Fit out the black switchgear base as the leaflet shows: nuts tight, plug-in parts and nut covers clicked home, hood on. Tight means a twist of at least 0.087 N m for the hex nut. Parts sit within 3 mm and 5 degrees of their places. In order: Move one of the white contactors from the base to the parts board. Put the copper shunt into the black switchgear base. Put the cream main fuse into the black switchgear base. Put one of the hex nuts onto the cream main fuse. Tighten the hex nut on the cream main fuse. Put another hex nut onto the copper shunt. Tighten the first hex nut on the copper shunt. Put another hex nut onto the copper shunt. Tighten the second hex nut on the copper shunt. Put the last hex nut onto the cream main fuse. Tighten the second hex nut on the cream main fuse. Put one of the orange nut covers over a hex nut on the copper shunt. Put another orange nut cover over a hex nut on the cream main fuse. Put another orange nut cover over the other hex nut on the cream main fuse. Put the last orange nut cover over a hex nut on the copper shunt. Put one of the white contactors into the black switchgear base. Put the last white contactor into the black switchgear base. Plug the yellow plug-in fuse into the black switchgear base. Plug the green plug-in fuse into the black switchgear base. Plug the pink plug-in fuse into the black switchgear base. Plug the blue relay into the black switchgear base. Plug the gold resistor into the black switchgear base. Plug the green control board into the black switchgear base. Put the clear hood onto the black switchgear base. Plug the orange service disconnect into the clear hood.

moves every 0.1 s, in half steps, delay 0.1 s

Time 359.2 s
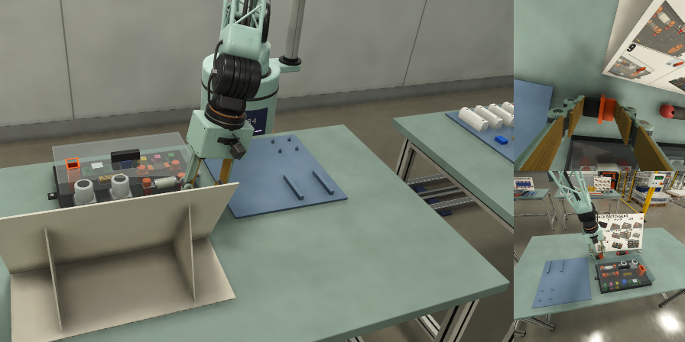C534 R482694494481598490413479455060e502528585

R500500500500500500515
R500500500500500500511
hold
hold
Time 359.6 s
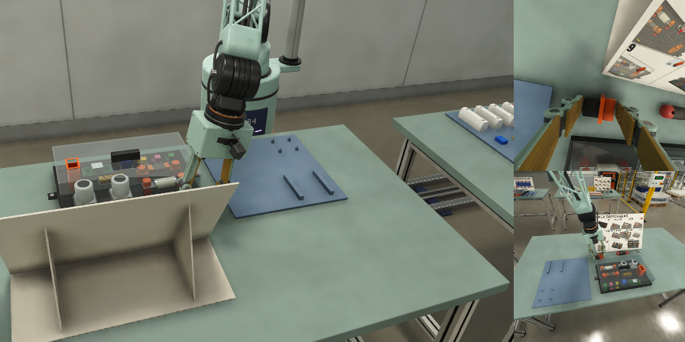C534 R482694494481598490413479455071e502528585

hold
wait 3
R505470504
R509444506502502499485
R508438504506510501500
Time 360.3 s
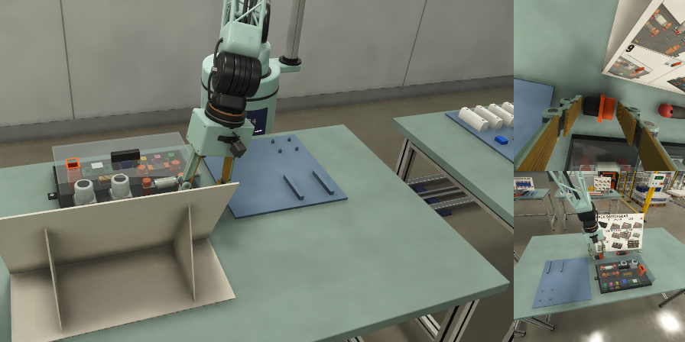C534 R483691494481598490413479455072e502527586

R500462500513522501500
R492484496518532502500
R485494496521538503500
R485506493523542501500
